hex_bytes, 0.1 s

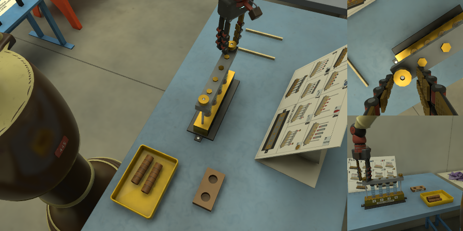R 139 643 658, -1 100 0, -83 0 -55, 43. Camera 1668, -6 86 52, 100 7 0

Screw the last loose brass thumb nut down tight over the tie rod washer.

82380380E8007FE55BAF1
